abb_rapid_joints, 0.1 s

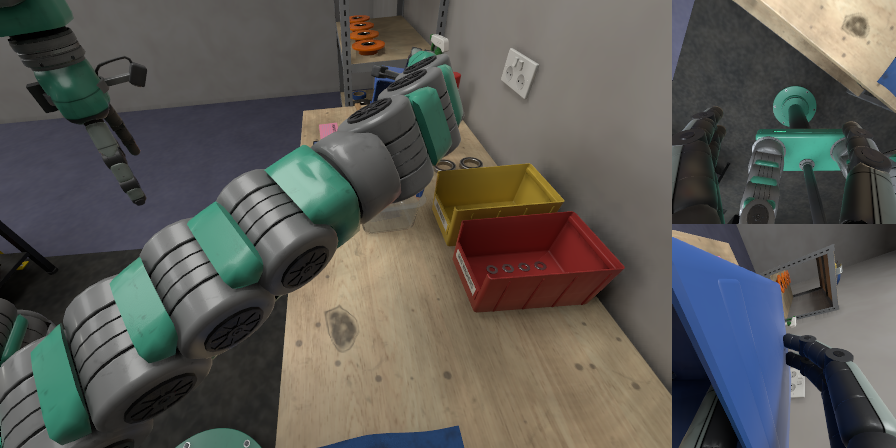R joints -21 19 11 5 54 17 -53, 948 68 1262, 66 73 -20, 31 -2 95, 0, tips 0 -7 145, 12 6 145, -12 7 146. L joints -13 0 0 17 0 37 99, 417 130 1251, 0 0 -100, -6 -100 0, 126, tips 0 75 145, 12 -74 147, -12 -74 147. Camera 458 -369 1484, 38 61 -70, 81 -59 -8
T_ROB_R: MoveAbsJ [-20.8,18.9,10.6,5.2,54.4,17.3,-52.7], vmax, fine, tool0;
T_ROB_R: g_MoveTo 0.0;
T_ROB_R: Set_thumb [0.0,-7.5,144.6];
T_ROB_R: Set_index [11.5,5.6,145.5];
T_ROB_R: Set_middle [-11.5,6.9,146.2];
T_ROB_L: MoveAbsJ [-12.7,0.2,-0.1,16.8,0.2,37.5,99.4], vmax, fine, tool0;
T_ROB_L: g_MoveTo 126.1;
T_ROB_L: Set_thumb [0.0,75.2,145.4];
T_ROB_L: Set_index [11.5,-74.1,146.5];
T_ROB_L: Set_middle [-11.5,-74.1,146.5];

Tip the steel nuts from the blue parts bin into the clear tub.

T_ROB_R: MoveAbsJ [-21.3,19.1,11.2,5.1,55.8,17.2,-52.4], vmax, fine, tool0;
T_ROB_R: g_MoveTo 0.5;
T_ROB_R: Set_thumb [0.0,22.7,123.4];
T_ROB_R: Set_index [11.5,-15.9,133.6];
T_ROB_R: Set_middle [-11.5,-16.6,133.6];
